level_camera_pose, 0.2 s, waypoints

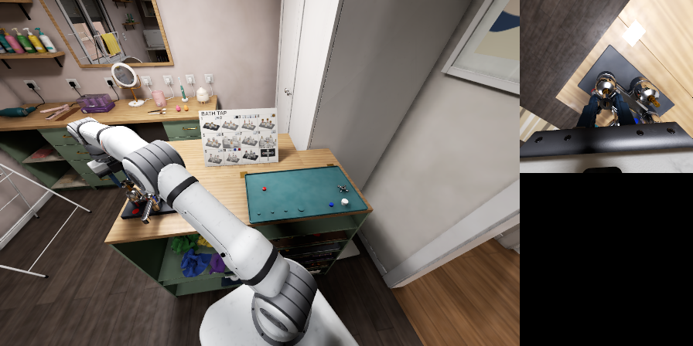R -538 502 495, 1 100 -1, 59 0 81, 30. Base. Head -31 43. Camera 657, 0 68 74, 100 0 0
R365626374501600499559500581030 B500500500 E500500

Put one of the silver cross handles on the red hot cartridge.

R365628374501600499559500581021 E501500
